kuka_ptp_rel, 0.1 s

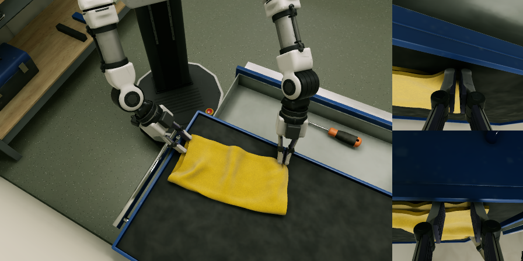R joints 124 -8 88 80 -31 -115, 689 -81 980, 37 49 -79, -80 60 0, 30. L joints 110 -3 51 23 -32 -40, 821 172 979, 46 -22 -86, 43 90 0, 4. Torso joints 700. Camera 1087 -117 1766, -47 9 -88, 28 96 -5

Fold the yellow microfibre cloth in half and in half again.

R: PTP_REL {A1 0.02, A2 -0.01, A3 0.05, A4 0.07, A5 0.01, A6 -0.07}
L: PTP_REL {A1 0.35, A2 -0.02, A3 0.25, A4 -0.03, A5 -0.09, A6 0.07}
L: GRIP(0.0)
